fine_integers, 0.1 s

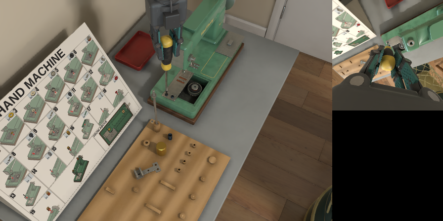R 910 29 244, 0 1 -100, -83 -56 -1, 28. Base. Camera 727 605 840, 17 -54 -82, -96 -29 -1
90971,2877,24351,-27662,14639,144,2772,0,0,0

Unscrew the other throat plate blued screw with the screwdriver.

90900,2824,24121,-27725,14518,149,0,0,3,0
